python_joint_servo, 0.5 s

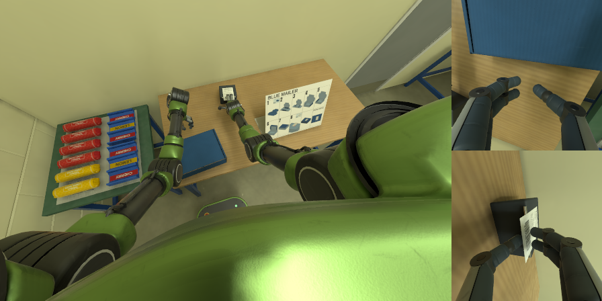R joints 1 29 46 -8 -43 15, 803 -266 78, 93 -19 -31, 30 -6 95, 11, tips 0 -14 144, 12 14 146, -12 15 146. L joints -19 31 68 -27 -109 -72, 624 56 135, 3 -21 -98, -8 97 -21, 20, tips 0 19 145, 12 -18 146, -12 -18 147. Torso joints 710. Base. Camera 92 -19 892, 39 -12 -91, -30 -95 0
right.servo_j([0.013, 0.498, 0.811, -0.146, -0.757, 0.267])
right.gripper.move(0.011)
right.move_thumb(0.000, -0.014, 0.144)
right.move_index(0.012, 0.014, 0.146)
right.move_middle(-0.012, 0.015, 0.146)
left.servo_j([-0.334, 0.550, 1.183, -0.474, -1.898, -1.264])
left.gripper.move(0.020)
left.move_thumb(0.000, 0.019, 0.145)
left.move_index(0.012, -0.018, 0.146)
left.move_middle(-0.012, -0.018, 0.147)
torso.move(0.710)
base.move(0.000, 0.000, 0.000)

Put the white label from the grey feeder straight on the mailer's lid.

right.gripper.move(0.004)
right.move_thumb(0.000, -0.013, 0.145)
right.move_index(0.012, 0.012, 0.146)
right.move_middle(-0.012, 0.013, 0.146)
left.move_index(0.012, -0.018, 0.147)
